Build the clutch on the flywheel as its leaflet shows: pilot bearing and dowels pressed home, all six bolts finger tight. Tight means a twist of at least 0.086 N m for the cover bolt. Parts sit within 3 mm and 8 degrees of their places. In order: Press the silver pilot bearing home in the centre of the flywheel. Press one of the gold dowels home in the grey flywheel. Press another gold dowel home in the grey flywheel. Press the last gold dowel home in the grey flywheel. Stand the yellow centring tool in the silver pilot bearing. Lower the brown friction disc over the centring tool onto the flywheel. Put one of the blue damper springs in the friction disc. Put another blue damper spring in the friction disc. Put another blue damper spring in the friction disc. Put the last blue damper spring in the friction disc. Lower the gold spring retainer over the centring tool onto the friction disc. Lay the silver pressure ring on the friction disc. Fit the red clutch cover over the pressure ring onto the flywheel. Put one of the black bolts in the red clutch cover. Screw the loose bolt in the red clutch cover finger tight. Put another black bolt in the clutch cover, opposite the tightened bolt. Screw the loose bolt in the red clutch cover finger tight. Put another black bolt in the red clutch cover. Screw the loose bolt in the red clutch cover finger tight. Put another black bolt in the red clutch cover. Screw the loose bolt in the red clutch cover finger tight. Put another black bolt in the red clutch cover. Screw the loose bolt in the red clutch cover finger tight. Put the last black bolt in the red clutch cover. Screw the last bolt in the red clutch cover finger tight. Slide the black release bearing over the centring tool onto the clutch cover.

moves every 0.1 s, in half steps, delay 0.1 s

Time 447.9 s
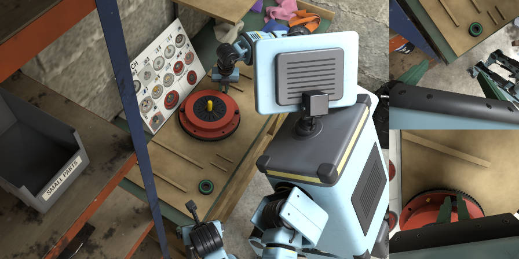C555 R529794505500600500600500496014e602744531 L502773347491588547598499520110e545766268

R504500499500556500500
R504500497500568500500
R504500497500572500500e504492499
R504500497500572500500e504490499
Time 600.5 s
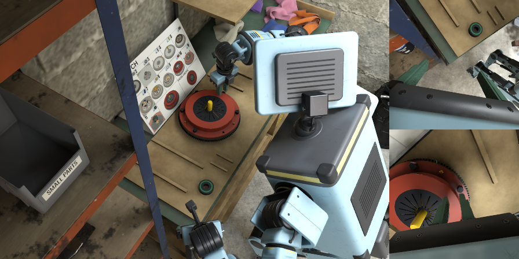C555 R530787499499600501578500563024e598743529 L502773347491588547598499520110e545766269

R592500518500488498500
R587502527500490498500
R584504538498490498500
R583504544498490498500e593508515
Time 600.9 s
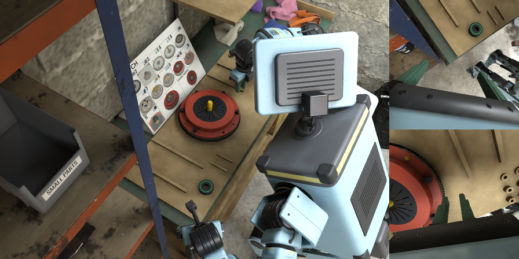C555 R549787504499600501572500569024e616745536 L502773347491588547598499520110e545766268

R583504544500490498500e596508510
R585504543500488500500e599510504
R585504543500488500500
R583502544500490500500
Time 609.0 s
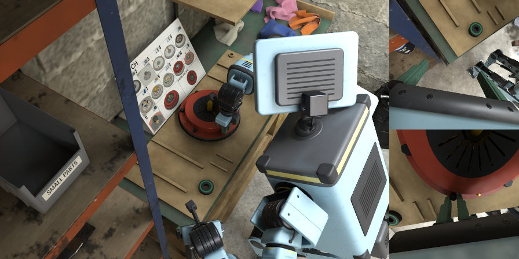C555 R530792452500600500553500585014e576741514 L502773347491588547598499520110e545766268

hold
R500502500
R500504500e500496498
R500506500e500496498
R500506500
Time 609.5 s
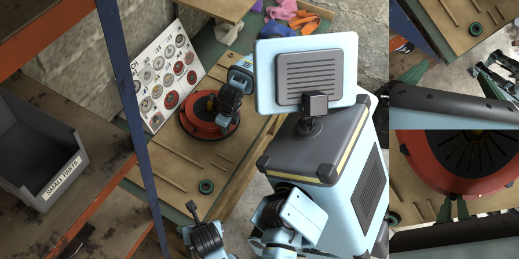C555 R529793452500600500553500585014e576740514 L502773347491588547598499520110e545766269

hold
R500504502
R500504502
R500504502502502500500
R500504502502508500500
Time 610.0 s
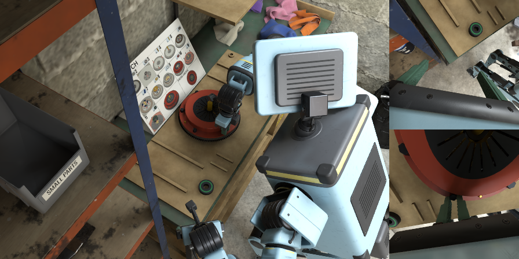C555 R529794452500600500552500585014e576741514 L502773347491588547598499520110e545767269

R500506502500516500500
R500506500500520500500
R500506500500524500500
R500506500500526498500
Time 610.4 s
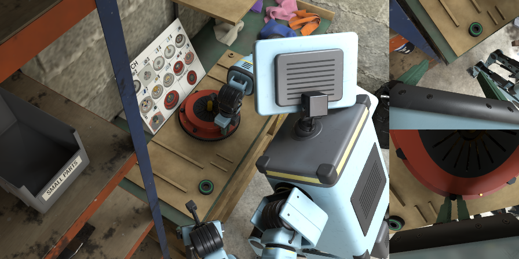C555 R529794452499600500560500580014e576740514 L502773347491588547598499520110e545767269

R500506500500528498500
R498506500500530500500
R498504500500532500500
R498504500500536498500
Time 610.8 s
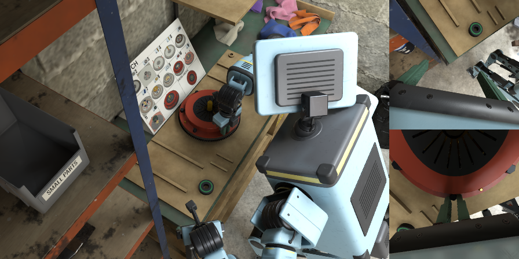C555 R529794452499600500575500566014e576740514 L502773347491588547598499520110e545767269

R498504500500538500500
R498504500500538500500e499490496
R498504502500538500500
R498504502502538500500
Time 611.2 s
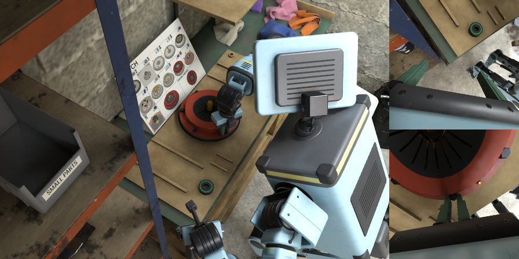C555 R528794452500600500590500544014e576739513 L502773347491588547598499520110e545766269

R498504502502536500500
R498504502500532500500
R498506502500530500500
R498504502500528500500
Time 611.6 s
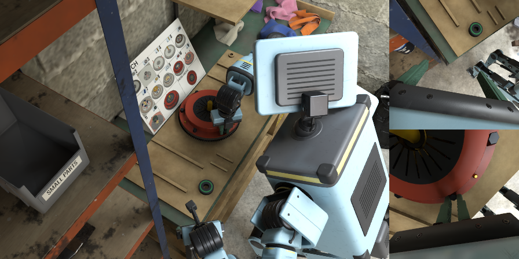C555 R528794451500600500598500520014e576738513 L502773347491588547598499520110e545766268

R498504502500524498500
R498504502500522498500
R498504502500520500500
hold
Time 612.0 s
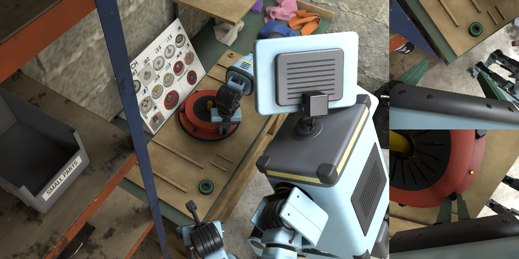C555 R528794451500600500600500502014e576737512 L502773347491588547598499520110e545766268

hold
hold
R500504502500502500514
R500504502500502500507
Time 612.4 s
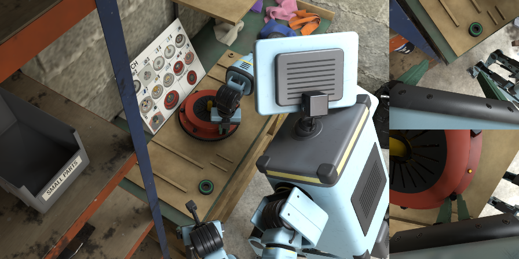C555 R527794451500600500600500497014e576737512 L502773347491588547598499520110e545766268

hold
hold
hold
hold
R500500500500484500500
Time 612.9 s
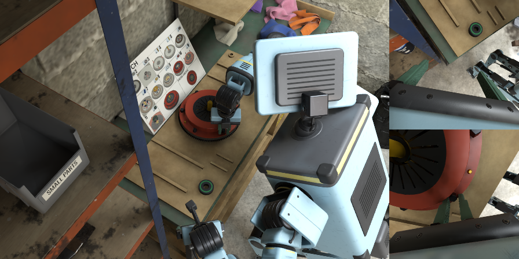C555 R528794452500600500600500497021e576737512 L502773347491588547598499520110e545766268

R502500500500456500500e500500500
R504500501500436500500
R506500501500428500500
R506500501500426500500
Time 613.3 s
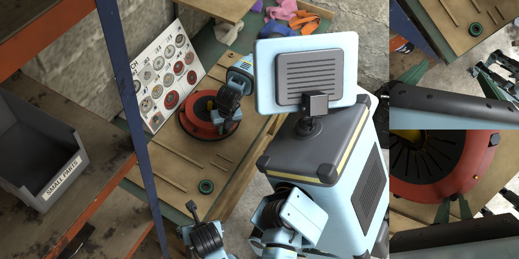C555 R528794452500600500595500530021e576738513 L502773347491588547598499520110e545766268

R505502503502424500500
R503502504500428500500
R503500504500432500500e503504504
R503498504500450500500
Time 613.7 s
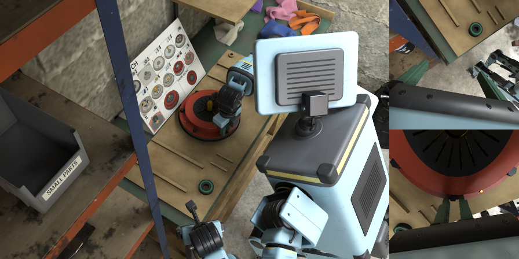C555 R529795452500600500566500575021e576741514 L502773347491588547598499520110e545766268

R500500502500476500500
hold
hold
R500500500500500500479
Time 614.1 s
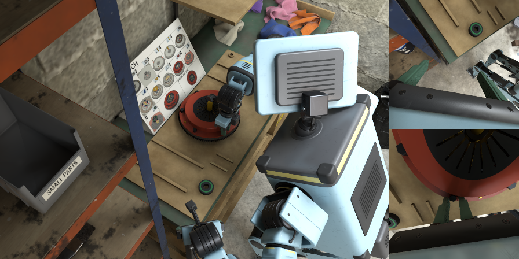C555 R529794453500600500553500585021e576741514 L502773347491588547598499520110e545766268

hold
hold
hold
R500500500502506500500
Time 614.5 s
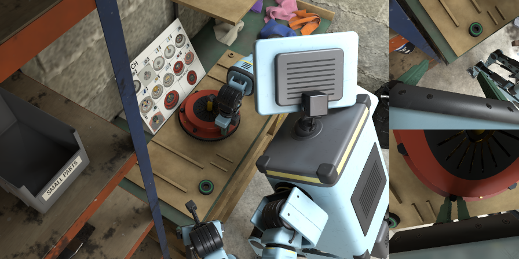C555 R529794452500600500552500585014e576741514 L502773347491588547598499520110e545766268

R500500498502530500500
R500498498500556500500
R499498496500570500500
R497498496500574500500e499484494
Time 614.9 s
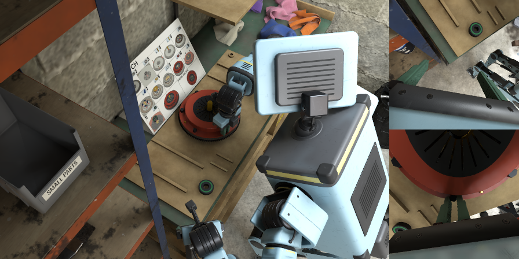C555 R529794452500600500574500568014e576741514 L502773347491588547598499520110e545766268

R497498496500574500500
R498498498500574500500
R498498498500570500500
R498498498500560500500
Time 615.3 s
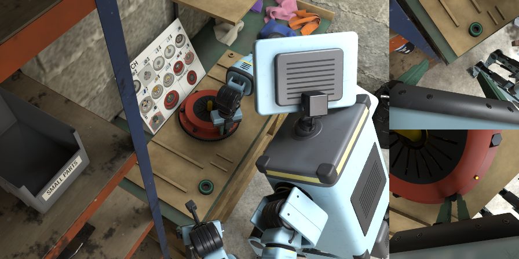C555 R528795452500600500598500519014e576738513 L502773347491588547598499520110e545766268

R498498498500536500500
R500498500500514500514
R500498500500502500507
hold
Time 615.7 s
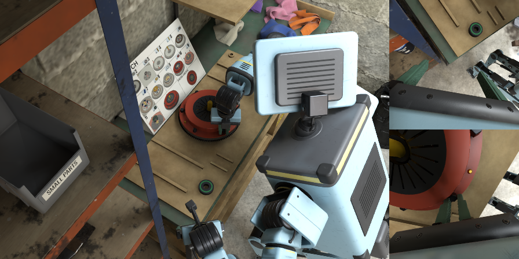C555 R528794452500600500600500497022e576737512 L502773347491588547598499520110e545766268

hold
R500500500500496500500
R502500500500472500500
R504500499500444500500e500504502
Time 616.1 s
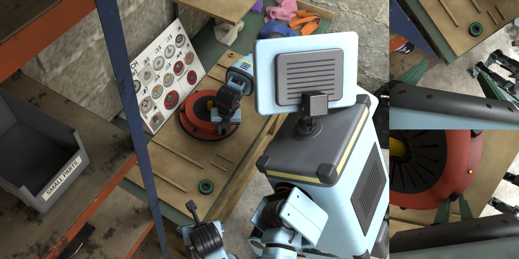C555 R527794452500600500600500500021e575737512 L502773347491588547598499520110e545766268

R504500501500428500500e503502504
R503500504500426500500
R503500504500426500500
R505500503500426500500
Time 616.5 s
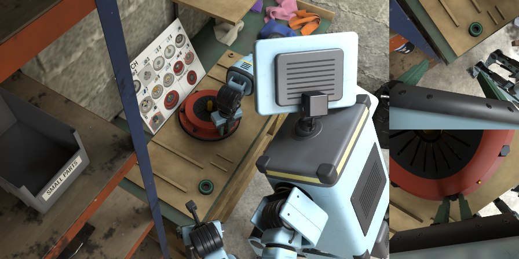C555 R528794452500600500587500549021e576738513 L502773347491588547598499520110e545766268

R505500503500430500500
R503500504500438500500
R500500502500464500500
hold
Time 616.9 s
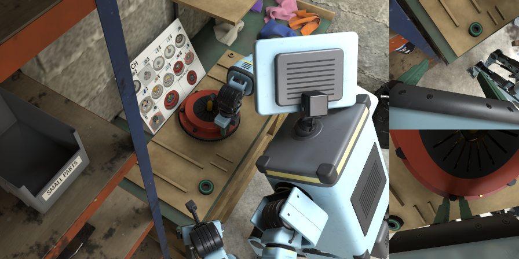C555 R529794452499600500554500584021e576741514 L502773347491588547598499520110e545766268

R500500500500498500500
R500500500500500500479
hold
hold
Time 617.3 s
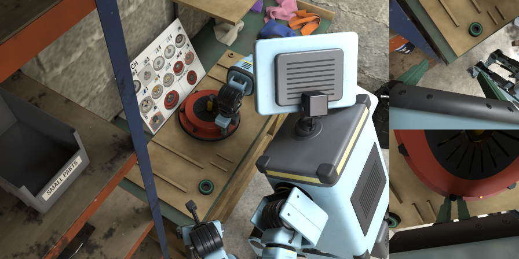C555 R529794452499600500553500585014e576742514 L502773347491588547598499520110e545766268

hold
R500500500502504500500
R500500500502528500500
R498500498500556500500e499488496
R498500498500572500500e499484494
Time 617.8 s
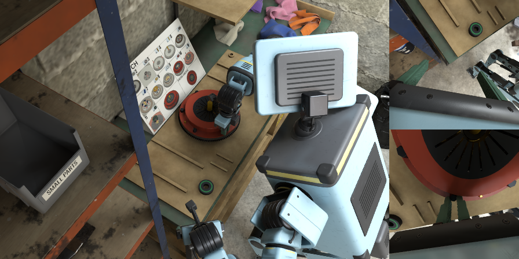C555 R529794452500600500559500580014e576741514 L502773347491588547598499520110e545766268

R498500498500574500500e499488496
R498500498500574500500e499490496
R498502498500574500500e499488496
R498502500500570500500e499490496
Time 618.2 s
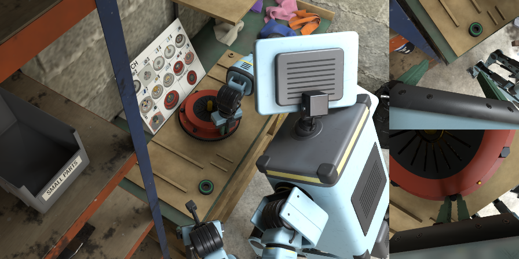C555 R528794452500600500592500539014e576738513 L502773347491588547598499520110e545766268

R498502500500560500500e499492496
R498502500500538500500
R500502500500514500515
R500502500500502500507
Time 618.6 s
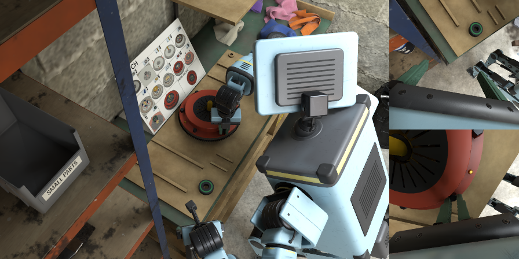C555 R527794452500600501600500497014e576737512 L502773347491588547598499520110e545766269

hold
R500500500
R500498500500494500500
R502498502500470500500
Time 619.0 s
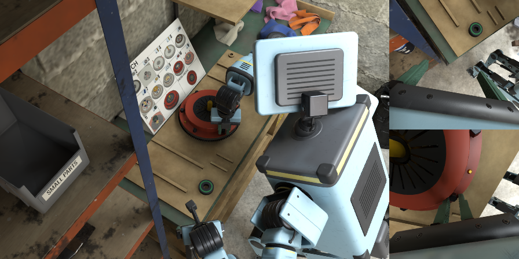C555 R527794452500600501600500496021e576737512 L502773347491588547598499520110e545766269

R504500501500444500500
R504500501500430500500
R504500501500426500500
R504500501500426500500e500506502
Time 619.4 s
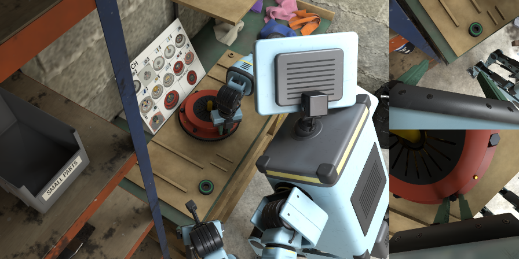C555 R528794452500600500595500531021e576739513 L502773347491588547598499520110e545766269

R504500501500426500500e500506502
R504500501500430500500e500506502
R503502504500440498500
R501500504500464500500
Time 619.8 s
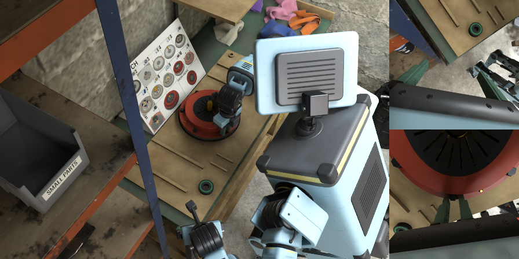C555 R529794452499600500566500575021e576740514 L502773347491588547598499520110e545766268

R500500502500488500500
R500500500500498500500
hold
hold
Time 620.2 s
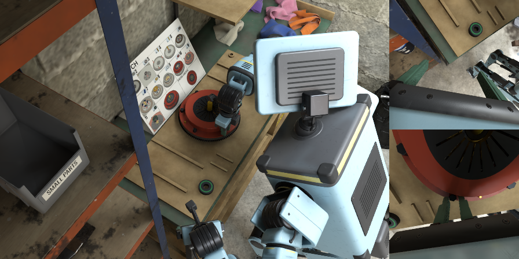C555 R529794452500600500553500585021e576741514 L502773347491588547598499520110e545766268

R500500500500500500479
hold
hold
hold
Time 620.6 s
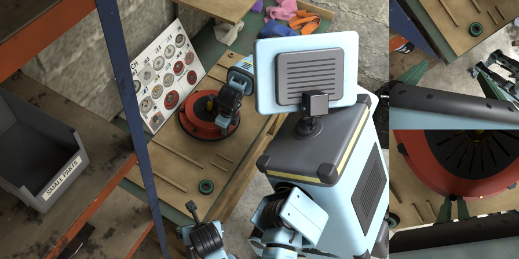C555 R529794452500600500552500585014e576741514 L502773347491588547598499520110e545766268

R500500500500506500500
R500500498500530500500
R500500498500556500500
R497500496500570500500
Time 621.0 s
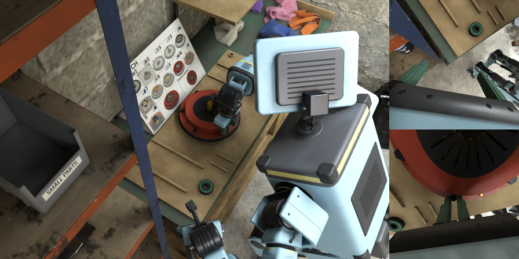C555 R529794452500600500565500576014e576741514 L502773347491588547598499520110e545766268

R498500498500574500500e499486494
R498500498500574500500e498482492
R496500499500574500500
R496500499500570500500
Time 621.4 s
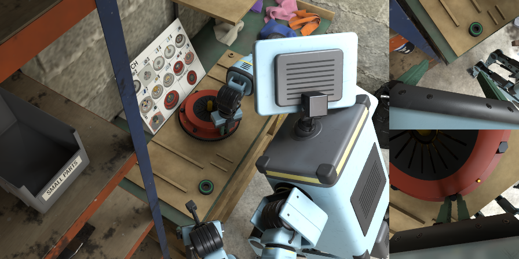C555 R528794452500600500597500525014e576738513 L502773347491588547598499520110e545767269

R496498501500560500500
R498498500500538500500
hold
hold
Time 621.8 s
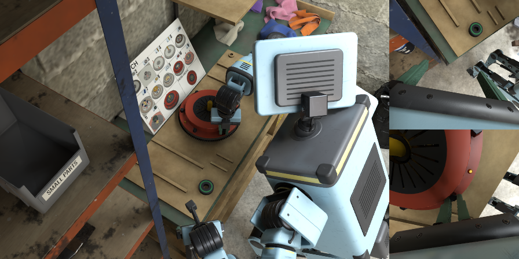C555 R527794452500600500600500497014e576737512 L502773347491588547598499520110e545767269

hold
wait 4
R500496502500500500515
R500496502500500500507
hold
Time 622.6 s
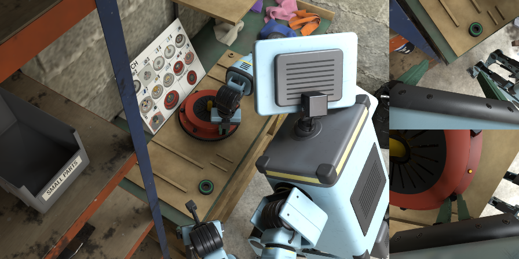C555 R527794452500600500600500497020e576737512 L502773347491588547598499520110e545767269

hold
hold
hold
R502500500500484500500
R504500499500456500500
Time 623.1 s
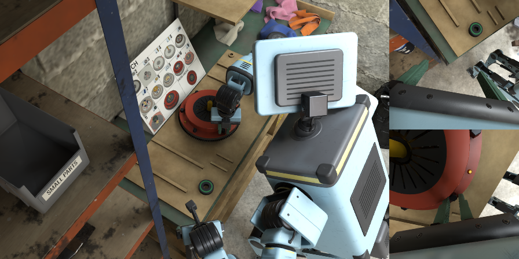C555 R527794452500600500600500497021e576737512 L502773347491588547598499520110e545767269

R504502499500436500500e500504502
R504502501500428500500
R505502503502426500500
R505502503502426500500
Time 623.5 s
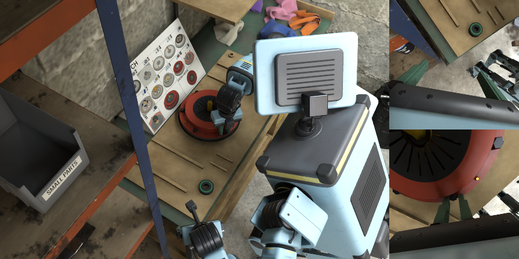C555 R528794452499600500593501537021e576738513 L502773347491588547598499520110e545766269

R502500502500428500500
R500500502500434498500
R501500504500450498500
R500500502500476500500
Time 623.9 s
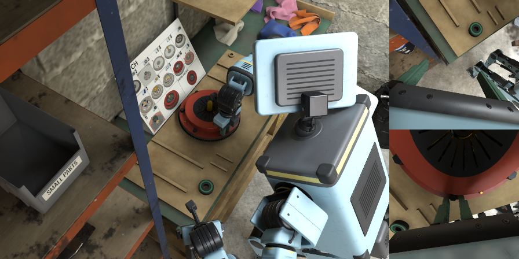C555 R529794452500600500562500579021e576741514 L502773347491588547598499520110e545767269

hold
hold
R500500500500500500479
hold
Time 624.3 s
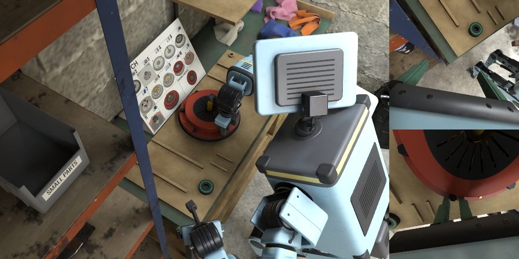C555 R529794452500600500553500585021e576742514 L502773347491588547598499520110e545767269

hold
hold
R500500500500506500500
R500500498500530500500e499488496
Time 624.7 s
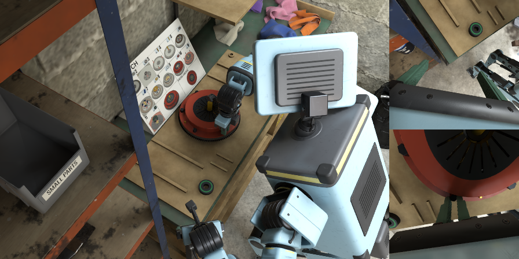C555 R529794452500600500553500585014e576742514 L502773347491588547598499520110e545767269

R498500498500556500500
R497500496500570500500
R497500496500574500500
R496500499500574500500
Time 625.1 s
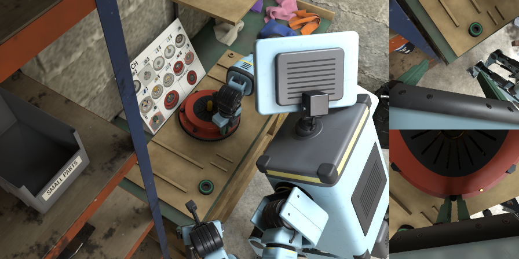C555 R529794452500600500579500562014e576740513 L502773347491588547598499520110e545766268

R496500499500574500500e499486494
R496498499500570500500e501484496
R496498499500560500500e499490496
R498498498500536500500e500494498
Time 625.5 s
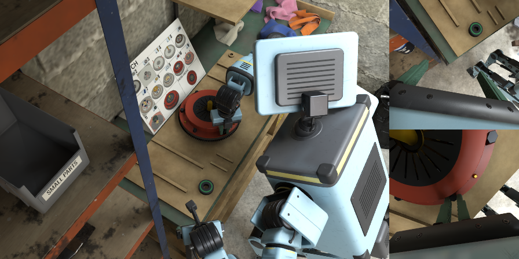C555 R528794452500600500599500513014e576737512 L502773347491588547598499520110e545767269

R498498500500514500515
R500498500500502500507
hold
R500500500
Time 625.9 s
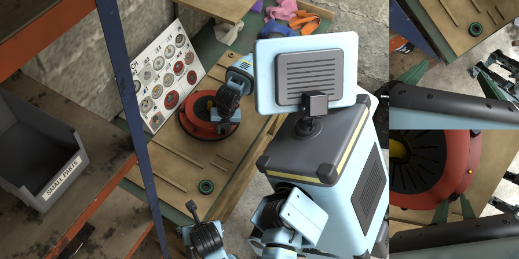C555 R527794452500600500600500496021e576737512 L502773347491588547598499520110e545766268

R500500500500496500500
R502500500500472500500
R504502501500444500500
R504502501500428500500
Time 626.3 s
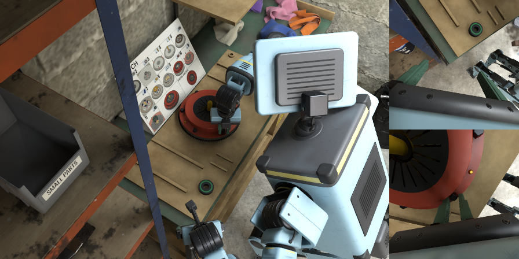C555 R528794452500600500600500505021e576737512 L502773347491588547598499520110e545766268

R507500503500426500500
R505500503500426500500e503504504
R504500501500426500500
R502500502500432500500
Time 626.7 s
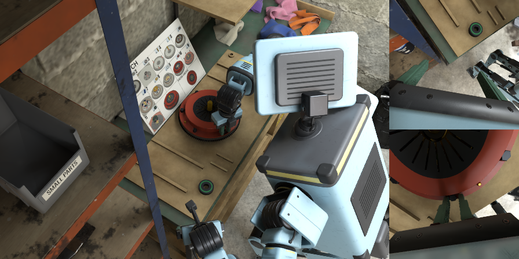C555 R529794452500600500583500556021e576739513 L502773347491588547598499520110e545766269

R502500502500440500500
R502502502500462500500
hold
hold
